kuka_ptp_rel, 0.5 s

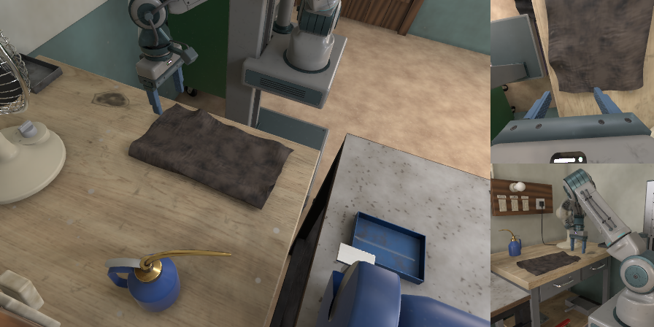R joints 86 41 -51 90 -143 -69 38, -193 -477 57, 8 -1 -100, -7 -100 0, 83. Torso joints 331. Camera 162 -980 590, -16 59 -79, 93 36 8

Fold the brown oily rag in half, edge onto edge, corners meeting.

PTP_REL {A1 14.49, A2 2.69, A3 9.40, A4 -5.54, A5 7.89, A6 -15.98, A7 -5.99}
GRIP(76.3)
